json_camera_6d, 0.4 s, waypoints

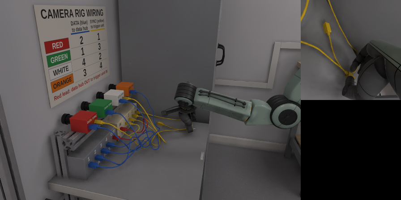R 175 129 1068, 31 86 41, -5 -42 91, 7, tips 22 37 128, 24 74 130, 8 53 89, -13 48 80. Camera 512, 0 -93 -36
{"arm": {"position": [0.175, 0.129, 1.068], "rotation": [-0.949, 0.303, 0.089, -0.048, -0.420, 0.906], "gripper": 0.007, "thumb": [0.022, 0.037, 0.128], "index": [0.024, 0.074, 0.130], "middle": [0.008, 0.053, 0.089], "ring": [-0.013, 0.048, 0.080]}}

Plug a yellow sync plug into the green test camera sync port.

{"arm": {"position": [0.175, 0.136, 1.071], "rotation": [-0.950, 0.300, 0.087, -0.050, -0.421, 0.906], "gripper": 0.008, "thumb": [0.022, 0.037, 0.128], "index": [0.024, 0.075, 0.130], "middle": [0.008, 0.053, 0.090], "ring": [-0.014, 0.049, 0.080]}}
